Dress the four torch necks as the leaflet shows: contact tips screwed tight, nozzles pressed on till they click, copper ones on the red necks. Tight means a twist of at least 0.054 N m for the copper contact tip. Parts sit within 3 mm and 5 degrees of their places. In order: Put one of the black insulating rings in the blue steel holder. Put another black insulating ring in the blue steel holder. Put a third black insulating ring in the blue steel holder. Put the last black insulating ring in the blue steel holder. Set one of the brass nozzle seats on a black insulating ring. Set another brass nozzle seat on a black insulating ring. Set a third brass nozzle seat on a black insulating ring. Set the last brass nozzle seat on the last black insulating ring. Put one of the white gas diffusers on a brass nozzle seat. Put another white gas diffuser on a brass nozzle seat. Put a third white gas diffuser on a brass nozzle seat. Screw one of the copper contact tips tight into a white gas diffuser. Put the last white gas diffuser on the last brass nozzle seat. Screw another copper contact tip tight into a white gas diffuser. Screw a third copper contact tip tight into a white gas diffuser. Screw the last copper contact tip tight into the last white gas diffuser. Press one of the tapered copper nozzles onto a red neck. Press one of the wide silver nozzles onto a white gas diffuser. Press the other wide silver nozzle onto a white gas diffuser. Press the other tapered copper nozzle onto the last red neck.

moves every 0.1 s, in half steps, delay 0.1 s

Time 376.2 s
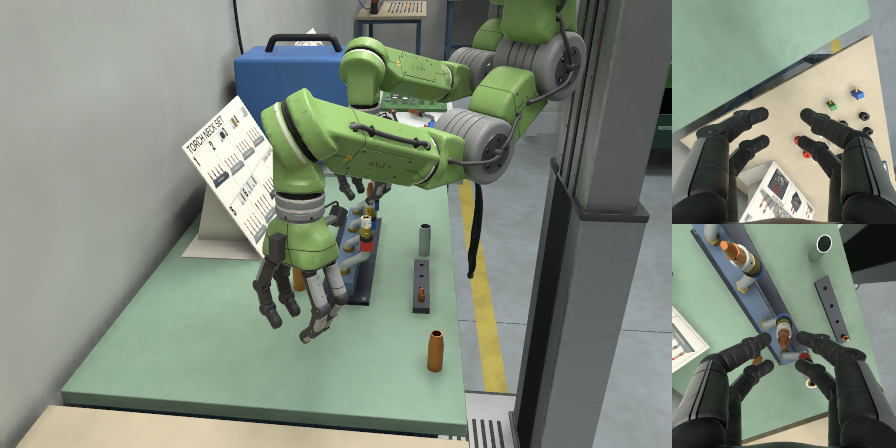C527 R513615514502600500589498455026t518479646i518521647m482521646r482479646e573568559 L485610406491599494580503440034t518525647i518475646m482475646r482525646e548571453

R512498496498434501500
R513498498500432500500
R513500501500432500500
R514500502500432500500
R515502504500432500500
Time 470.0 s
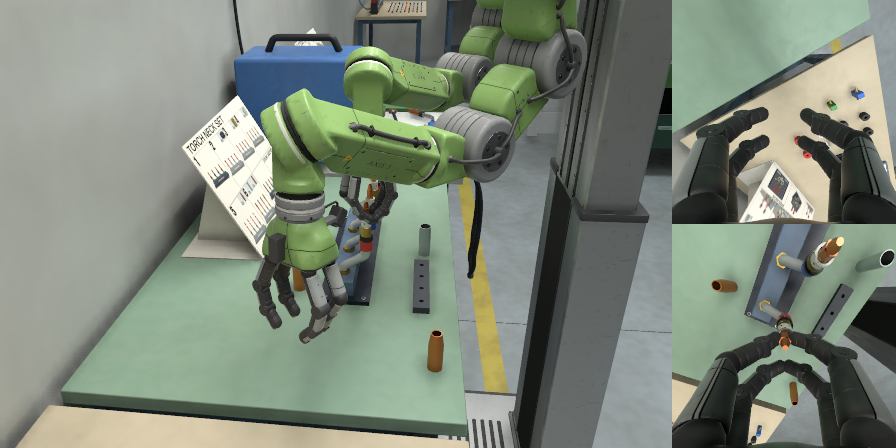C527 R513615491502600501597498523005t519491647i518512646m482505645r482495645e564569547 L485610406491599494580503440034t518525647i518475646m482475646r482525646e549570453

R496498501500550500500
R496498501500550500500
R497498502500550500500
R497498502500550500500
R498496504500550500500
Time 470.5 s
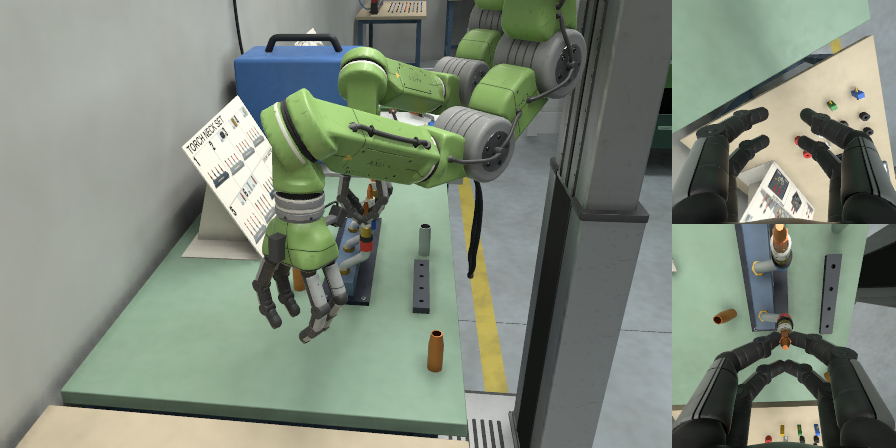C527 R511615491502600500597498476005t519491646i518512646m482505645r482495645e562570546 L485610406491599494580503440034t518525647i518475646m482475646r482525646e549570453

R498496504500552500500
R498498504500552500500
R499498506500550500500
R499498506500550500500
R499498506500550500500
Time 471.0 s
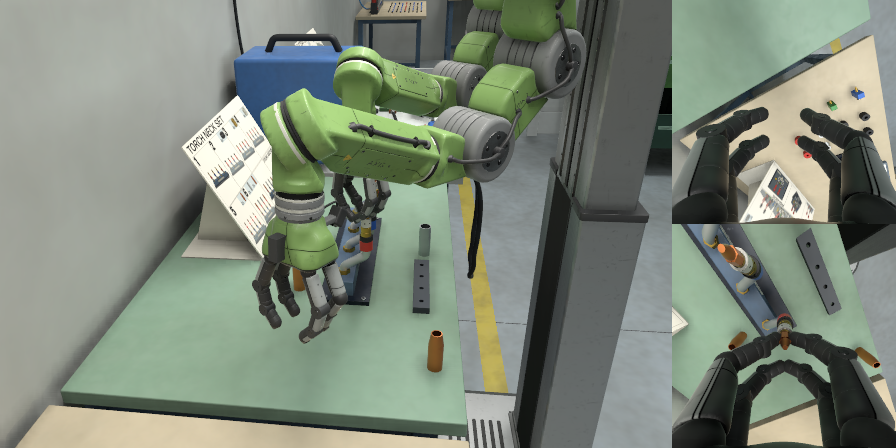C527 R509615492501600499575498434005t518491646i518512646m482505645r482495645e561572546 L485610407491599494580503440034t518525647i518475646m482475646r482525646e549570453

R499498506500550500500
R500498507500552500500
R500498507500552500500
R500498507500550500500
R500496507500550500500
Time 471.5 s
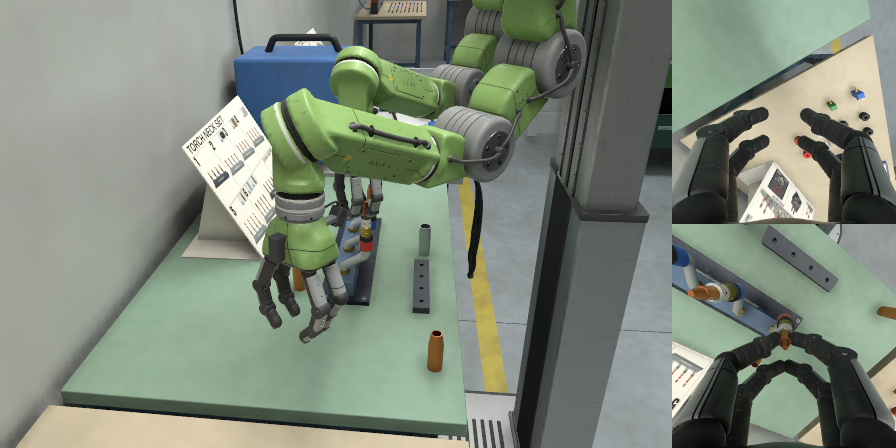C527 R507615494501600499535499407005t518491646i518512646m482505645r482495645e561574546 L485610406491599494580503440034t518525647i518475646m482475646r482525646e549570453

R502496506500550500500
R503496508500550500500
R503498508497550500500
R502498506498550501500
R505498507500552500500
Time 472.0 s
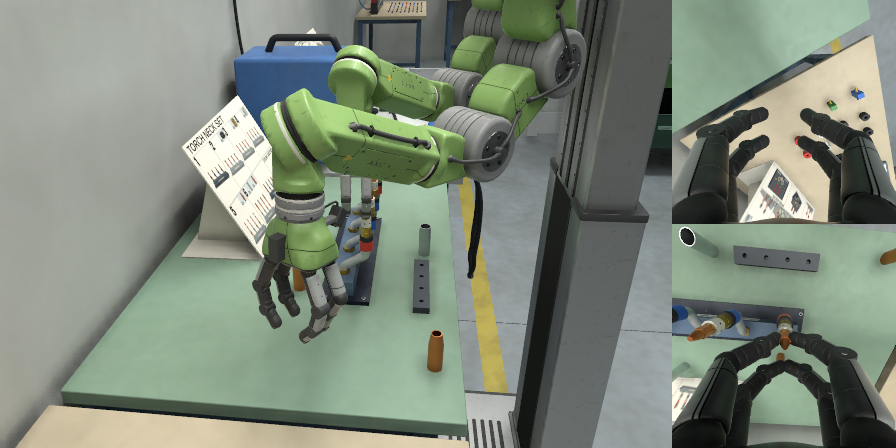C527 R507615496500600498489498401005t519491646i518512646m482505645r482495645e561576547 L485610407491599494580503440034t518525647i518475646m482475646r482525646e549570453

R506498505500552500500
R506498505500550500500
R506498505500550500500
R506498505500550500500
R506500505500550500500
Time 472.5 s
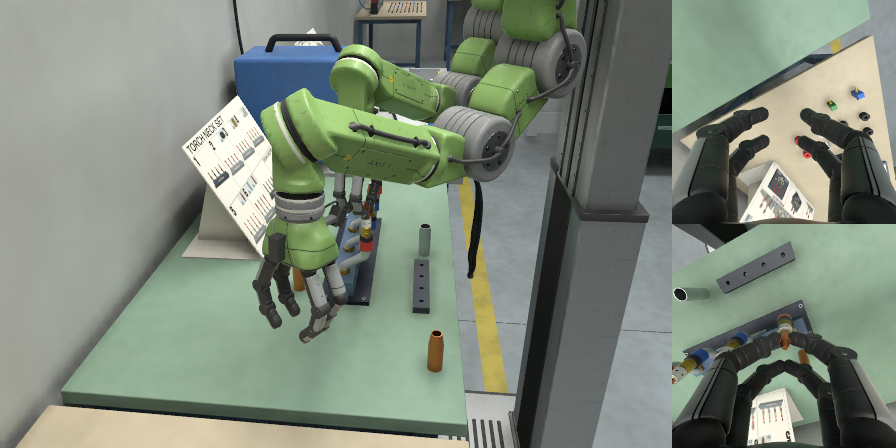C527 R507615498499600499444499417005t518491646i518512646m482505645r482495645e562578548 L485610407491599494580503440034t518525647i518475646m482475646r482525646e549570453

R507500503500550500500
R508500504498552501500i499479490
R508500504498552501500
R509498503500550500500
R508498501500550500500
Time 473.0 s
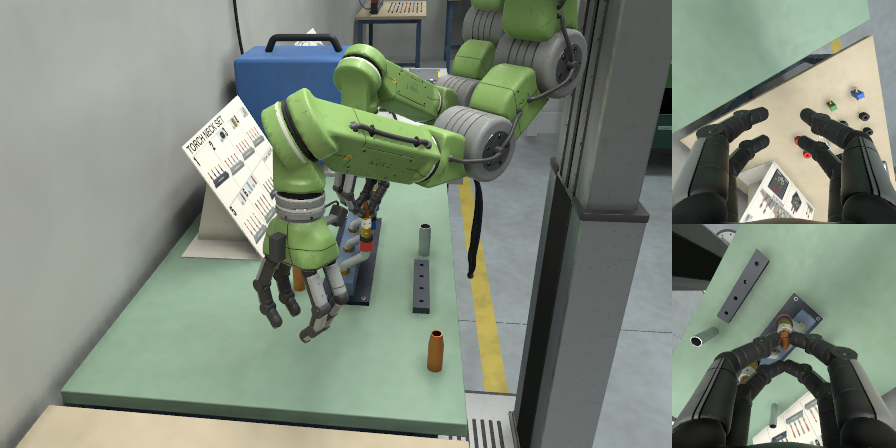C527 R509615500499600499412498453005t518491646i518512646m482505645r482495645e563580549 L485610407491599494580503440034t518525647i518475646m482475646r482525646e549570453

R508500501500550500500
R508500501500546500500
R507500500500538500500
R506500498500530500500
R504498499500520500500
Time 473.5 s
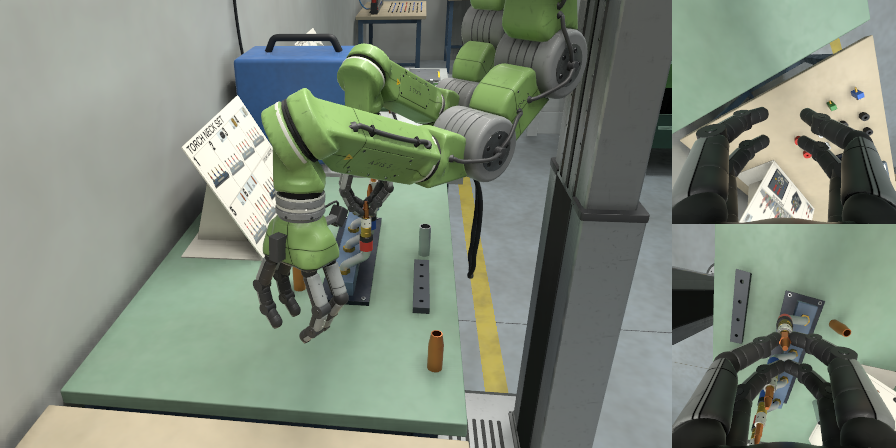C527 R510615500498600499400498490005t518491646i518512646m482505645r482495645e564582549 L485610407491599494580503440034t518525647i518475646m482475646r482525646e549570453

R503498500500510500500
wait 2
Rt500514493i499484493m500484492r500516492
Rt500505498i500494498m500494498r500506498
Rt500499500i500501500m500501500r500499500
Rt500499500i500501500m500501500
Rt500499500i500502500m500502500r500498500
